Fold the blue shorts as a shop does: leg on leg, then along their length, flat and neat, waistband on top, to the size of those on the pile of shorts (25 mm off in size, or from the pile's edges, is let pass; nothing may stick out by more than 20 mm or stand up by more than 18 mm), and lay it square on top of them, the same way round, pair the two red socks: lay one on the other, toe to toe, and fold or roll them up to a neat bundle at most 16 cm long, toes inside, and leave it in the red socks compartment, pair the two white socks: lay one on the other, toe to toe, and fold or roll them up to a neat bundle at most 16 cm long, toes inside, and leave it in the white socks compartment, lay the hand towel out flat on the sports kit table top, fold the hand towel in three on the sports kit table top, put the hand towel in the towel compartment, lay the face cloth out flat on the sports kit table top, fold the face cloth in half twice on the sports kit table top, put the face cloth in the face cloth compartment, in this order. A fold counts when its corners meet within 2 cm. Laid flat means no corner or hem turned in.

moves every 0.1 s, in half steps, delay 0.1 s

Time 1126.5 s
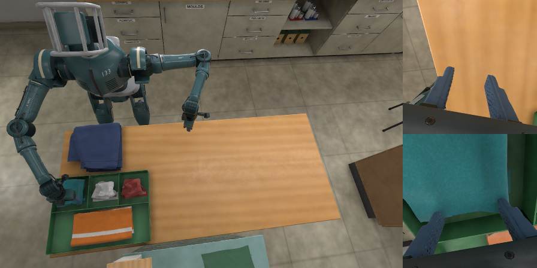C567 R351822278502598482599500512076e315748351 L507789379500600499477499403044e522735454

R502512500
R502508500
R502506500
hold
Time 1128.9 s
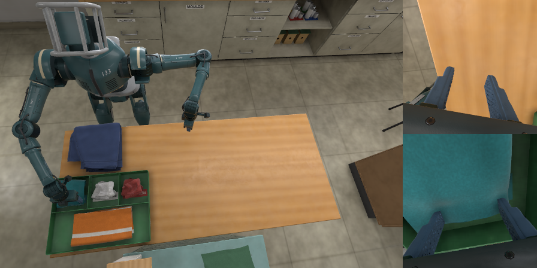C567 R352826277501598482599501512076e318751351 L507789380500600499477499403044e522735454

R501504494
R500504496
hold
hold
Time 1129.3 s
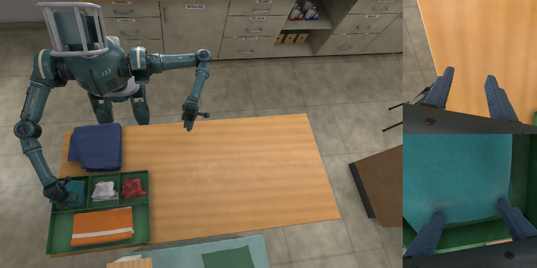C567 R353826276501598482599501512076e320751351 L507789380500600499477499403044e522735454

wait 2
R500496498
R500492498
R500484498
R498478500
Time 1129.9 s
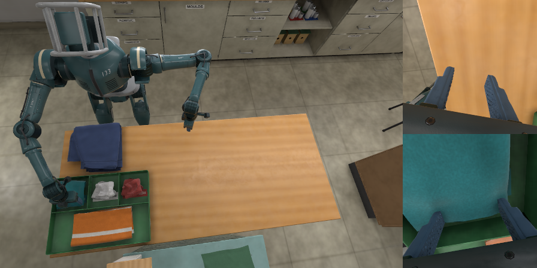C567 R353825276501598482599501512076e319751351 L507789379500600499477499403044e522735454

R498472498498498498500
R496472496496500498500
R497474492494500499500
R497478488494500499500
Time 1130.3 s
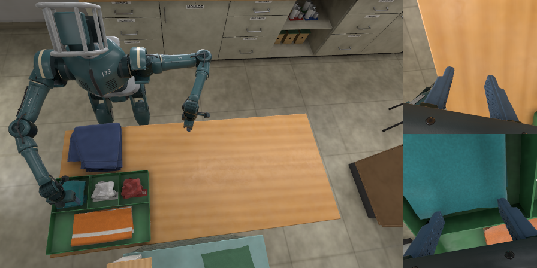C567 R352819275502598480599500512076e316748350 L507789379500600499477499403044e522735454

R497484488
R495488489498500500500
R498492496
R500496498
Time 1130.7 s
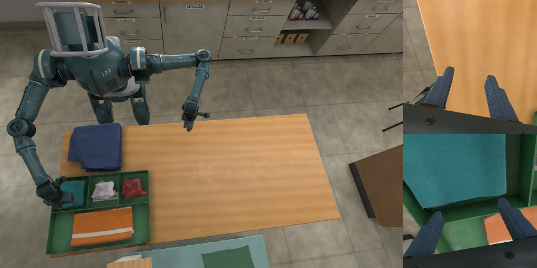C567 R352816273503598478599500513076e316746350 L507789379500600499477499403044e522735454

hold
hold
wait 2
R492500499500500500460
R484498498498500500460
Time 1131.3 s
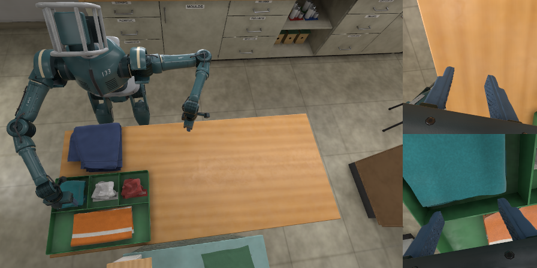C567 R352816273503597478599500512076e316746350 L507789379500600499477499403044e522735454

R476498497498500500460
R472496495498500500460
R470496494498500500460
R468496494498500500460
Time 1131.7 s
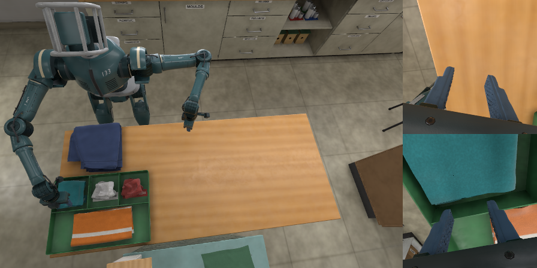C567 R347815272503597477599500513044e313746351 L507789379500600499477499403044e522735454

R468498494498500500465
R468498494498502500500
R468500496498502500500
R472498497498500500500
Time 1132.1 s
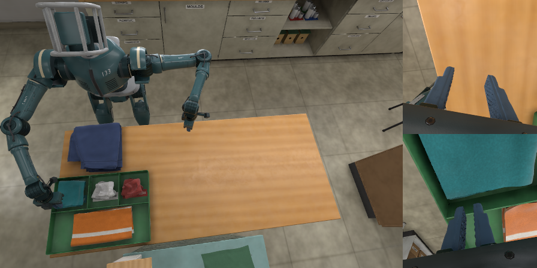C567 R341815271503597476599500512012e309746352 L507789379500600499477499403044e522735454

R476498497498500500500
R484498498
hold
R498500500
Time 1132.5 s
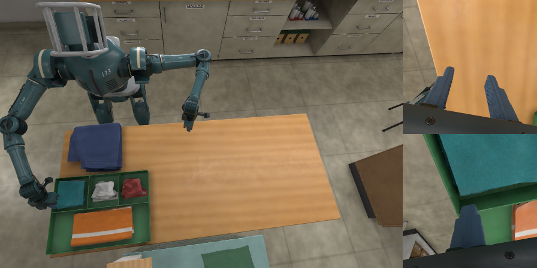C567 R335814270503597474599500512000e306746353 L507789379500600499477499403044e522735454

hold
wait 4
R502500500
R508500499
R512500499
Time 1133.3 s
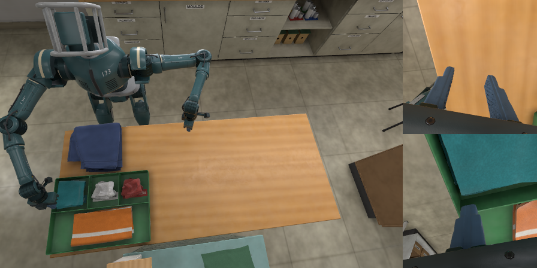C567 R335814270503597474599500512000e306746353 L507789379500600499477499403044e522735454

R512500499
R512500499498500500500
R512500499
R510500499
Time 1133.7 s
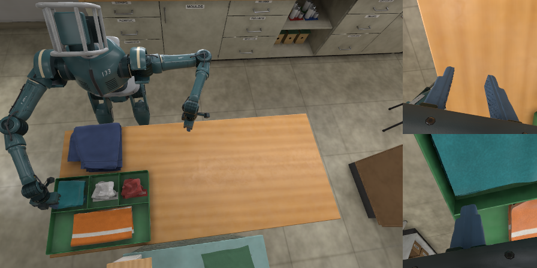C567 R338814270503596474599500512000e307746353 L507789379500600499477499403044e522735454

R512500499
R512500499
R512500499
R512500497
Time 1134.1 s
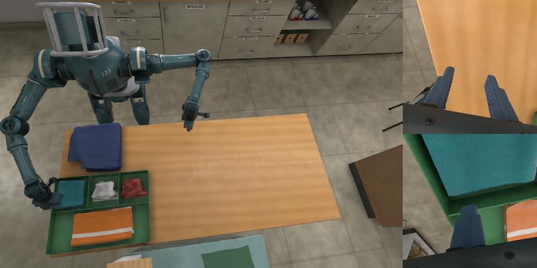C567 R340814270503596473599500512000e308746352 L507789379500600499477499403044e522735454

R514500498
R514502500
R512502499498500500500
R510502499
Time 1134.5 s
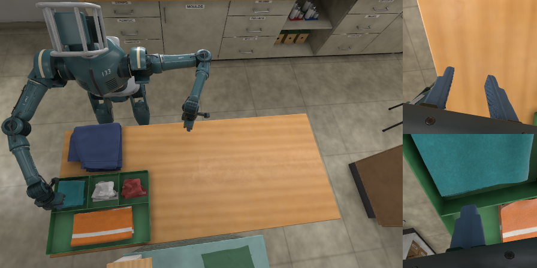C567 R343814270503596473599500512000e310746352 L507789379500600499477499403044e522735454

R510502499
R510502499
R510500499
R508500497
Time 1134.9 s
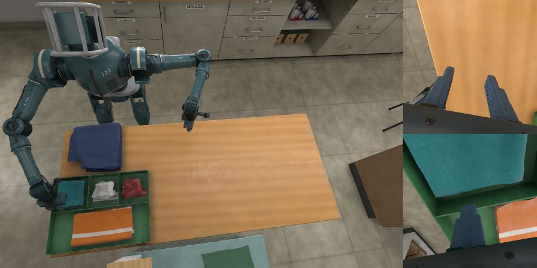C567 R346815269503596472599500512000e312746351 L507789379500600499477499403044e522735454

R508502497
R508506499498498500500
R508506499
R506508499
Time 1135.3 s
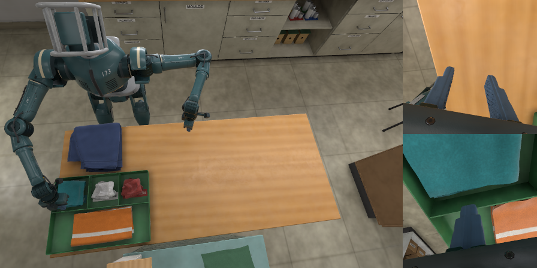C567 R347816269503596472599500513000e313746351 L507789379500600499477499403044e522735454

R506510499
R506512499
R504512498
R502512498
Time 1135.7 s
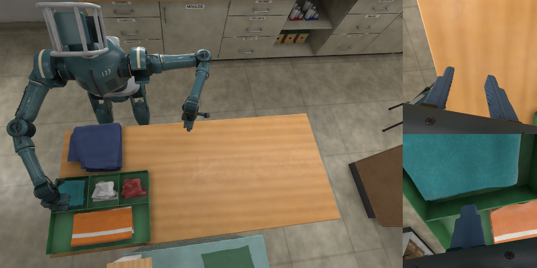C567 R349817269503596472599500513000e315748351 L507789379500600499477499403044e522735454

R502512500
R502510500
R502512500
R500512500
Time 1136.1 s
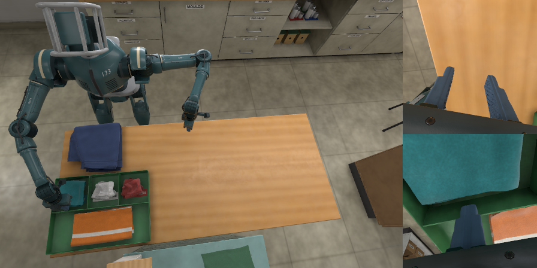C567 R349820269503596472599500513000e316749351 L507789379500600499477499403044e522735454

R500514500
R500514500
R502514500
R500512500
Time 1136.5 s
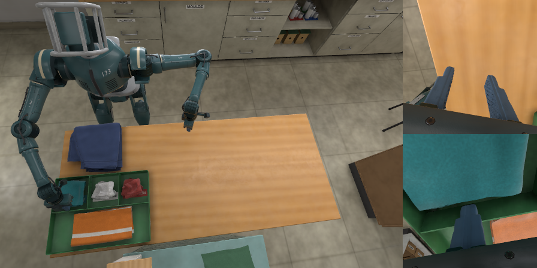C567 R349823269503596472599500513000e317750351 L507789379500600499477499403044e522735454

R500512500
R500510500
R502510500
R500510500
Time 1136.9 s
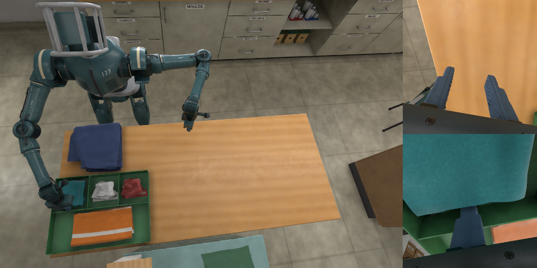C567 R349825269503596472599500513000e318752351 L507789379500600499477499403044e522735454

R500512500
R500510498
R498506498
R494502497
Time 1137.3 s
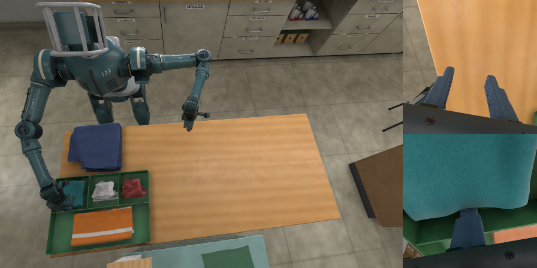C567 R349827268503596472599500513000e319753351 L507789380500600499477499403044e522735454

R490502499
R488500499
R486500498
R488500499
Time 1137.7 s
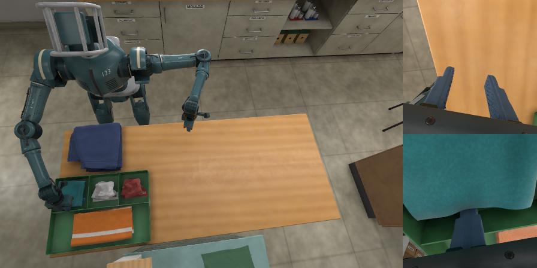C567 R347828268503596472599500513000e319753351 L507789379500600499477499403044e522735454

R488500499
R490500499
R488500499
R488498499
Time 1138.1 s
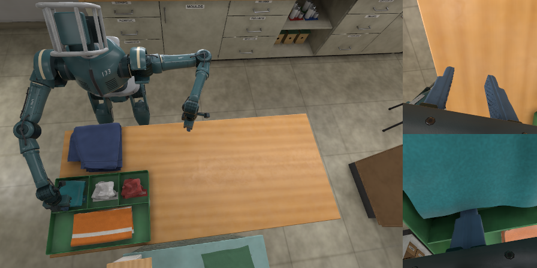C567 R345827268503596472599500513000e318753351 L507789379500600499477499403044e522735454

R488498501
R490498501
R490498499
R490498499
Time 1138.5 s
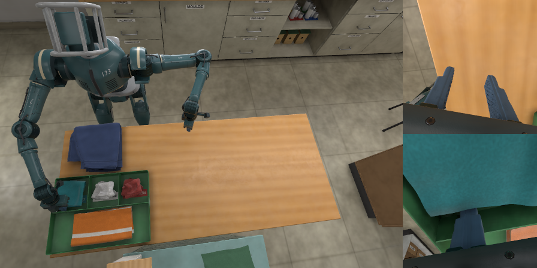C567 R342827268503596472599500513000e316753352 L507789379500600499477499403044e522735454

R488500499
R488500499
R488500499
R490500501
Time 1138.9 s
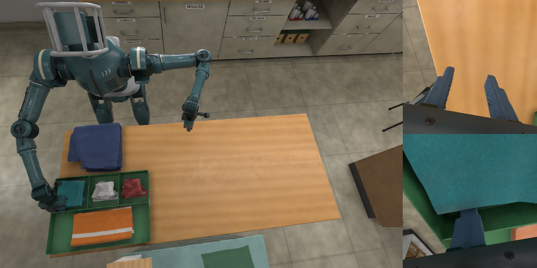C567 R340827268503596472599500513000e315753352 L507789379500600499477499403044e522735454

R490502501
R488502499
R488502499
R490502503
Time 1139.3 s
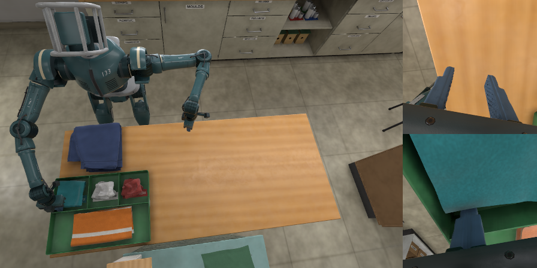C567 R338827268503596472599500513000e314753352 L507789379500600499477499403044e522735454

R493502509
R493500511
R495500511
R499500510
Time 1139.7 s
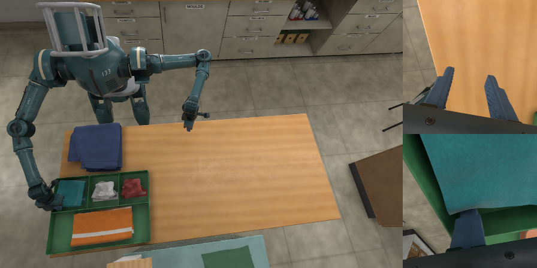C567 R336827269503596472599500513000e311753353 L507789379500600499477499403044e522735454

R499500510
R499500510
R497500512
R497500510
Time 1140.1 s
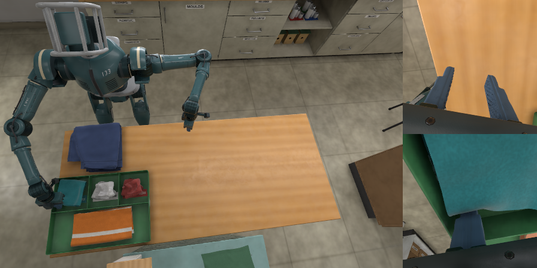C567 R336828271503596472599500512000e307752354 L507789379500600499477499403044e522735454

R499500508
hold
R500500502
hold
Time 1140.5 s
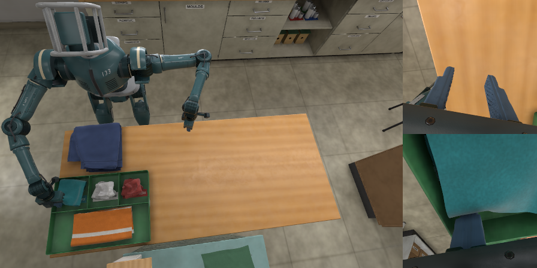C567 R336828273503596472599500513000e305752355 L507789379500600499477499403044e522735454

hold
R500500496
R501498492
R501498488502502500500
R502498486
R502496484
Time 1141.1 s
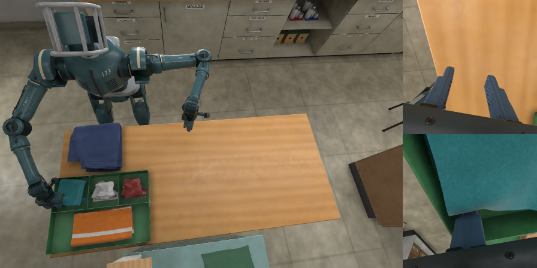C567 R336827271503596472599500512000e307752354 L507789379500600499477499403044e522735454

R500496484
R502498486
R501500490
hold
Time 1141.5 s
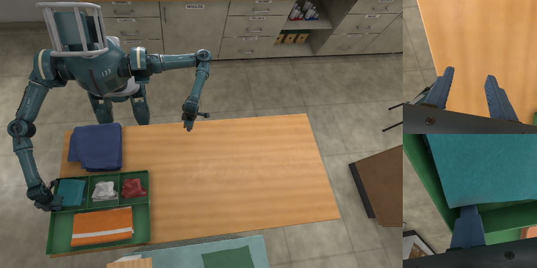C567 R336827268503596473599500512000e312753353 L507789379500600499477499403044e522735454

hold
hold
R500492500
R500484500
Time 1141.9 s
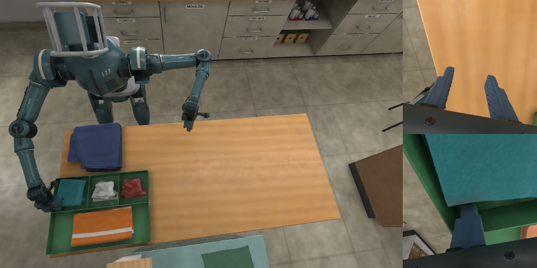C567 R336827268503596472599500512000e313753352 L507789379500600499477499403044e522735454

R500478500
R500474502
R502470502
R500470502
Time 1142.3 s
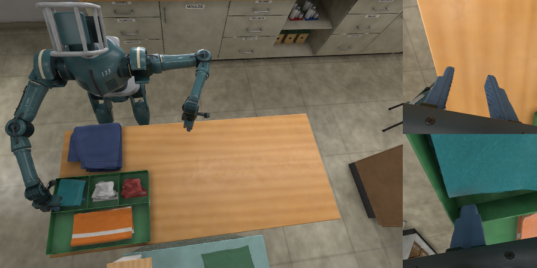C567 R336822268503596472599500512000e311750352 L507789379500600499477499403044e522735454

R498472502502500502500
R496474502
R496478500502500500500
R494486501
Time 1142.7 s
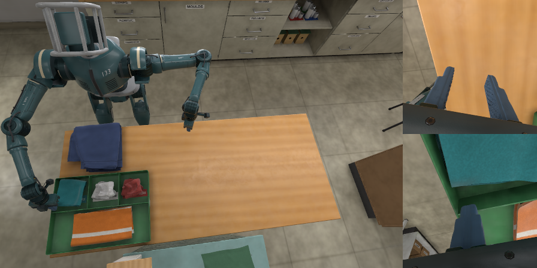C567 R336816268502596473599501512000e309747352 L507789379500600499477499403044e522735454

R496492502
hold
hold
hold
R505500505
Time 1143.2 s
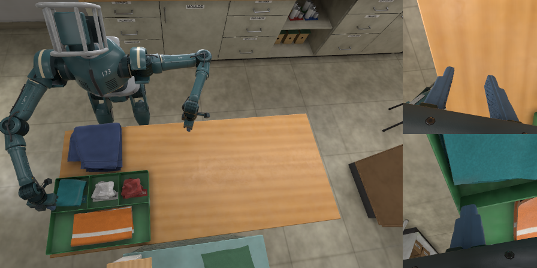C567 R335814268502596474599501512000e308746352 L507789379500600499477499403044e522735454

R511500509502500500500
R516500514
R520500516504500500500
R520502516
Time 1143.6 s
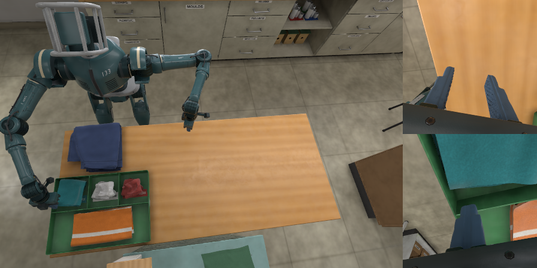C567 R338814271502597475599501512000e307746353 L507789379500600499477499403044e522735454

R520502515504500500500
R520502515
R520502515504498498500
R518502514
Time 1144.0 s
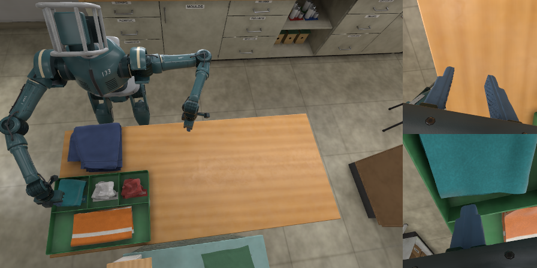C567 R342815274502597477599501512000e307746353 L507789379500600499477499403044e522735454

R518504514504500500500
R518504514
R522504515504500500500
R520504515
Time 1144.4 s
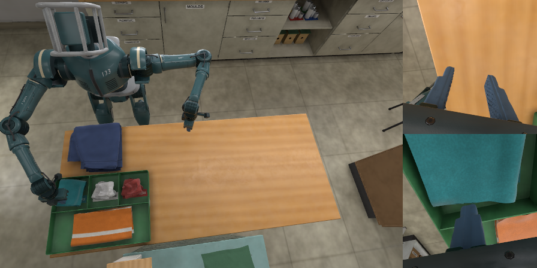C567 R346815277502598479599501512000e308746352 L507789379500600499477499403044e522735454

R520506515504500500500
R520510516504500500500
R520512516
R518514516504500500500
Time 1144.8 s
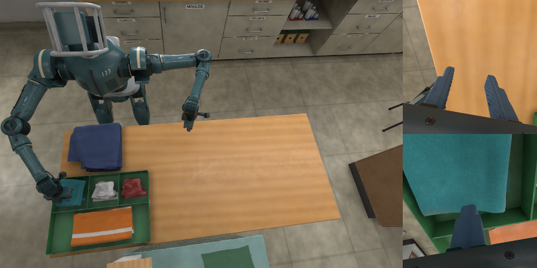C567 R350817280502598482599501512000e309746352 L507789379500600499477499403044e522735454

R516514514
R513518512
R507520505502500500500
R504520502
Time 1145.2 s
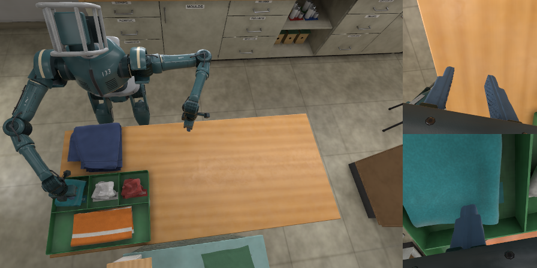C567 R353820283501599483599501512000e310748352 L507789379500600499477499403044e522735454

R502520500
R498518500
R498514500
hold
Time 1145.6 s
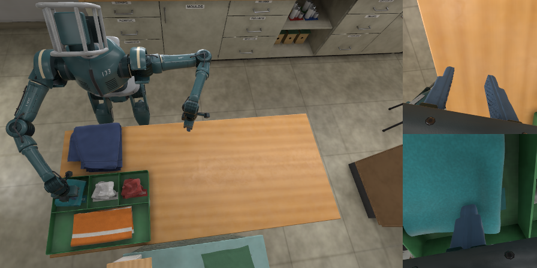C567 R354824283501599484599501512000e312750352 L507789379500600499477499403044e522735454

hold
hold
R500502500
R500504500
R500506500
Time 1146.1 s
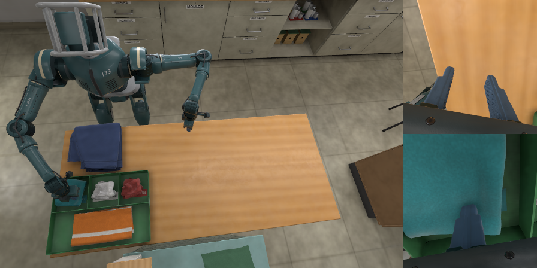C567 R354825283501599484599501512000e312750352 L507789380500600499477499403044e522735454

R500506500
R500506500
hold
R498504500
